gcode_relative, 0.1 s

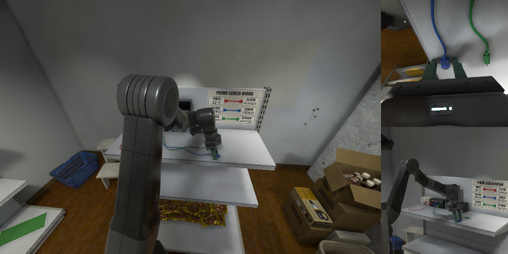R 220 -526 14, -21 -15 -97, 57 -82 0, 37. Base. Camera -103 -63 524, 63 -57 -53, -67 -74 0

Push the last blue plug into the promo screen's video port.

G91 G1 X0.1 Y0.0 Z-0.3 A0.0 B0.0 C0.0 S0.0
